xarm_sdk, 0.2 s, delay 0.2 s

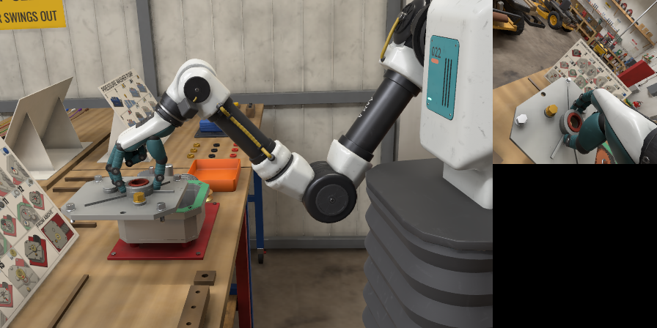R 541 -221 1100, 10 -2 -99, 99 5 10, 45, tips 13 15 124, 23 75 125, 6 76 126, -10 43 55, -22 42 51. Base. Camera 414 702 1442, -8 -94 -32, -99 10 -4
arm.set_servo_cartesian([541.2, -221.4, 1099.9, 174.5, 1.6, 92.8])
arm.set_gripper_position(399)
arm.move_thumb(13.1, 15.3, 124.4)
arm.move_index(23.2, 74.8, 125.4)
arm.move_middle(5.6, 76.0, 125.7)
arm.move_ring(-10.0, 43.3, 55.5)
arm.move_little(-21.8, 41.8, 51.1)
base.move(0.0, 0.0, 0.0)

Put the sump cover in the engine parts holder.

arm.set_servo_cartesian([543.7, -206.3, 1006.2, 174.1, 1.6, 92.9])
arm.set_gripper_position(267)
arm.move_thumb(17.7, 57.6, 110.3)
arm.move_index(21.0, 52.9, 119.4)
arm.move_middle(5.3, 53.1, 116.7)
arm.move_ring(-10.2, 43.6, 55.2)
arm.move_little(-21.4, 41.7, 51.1)
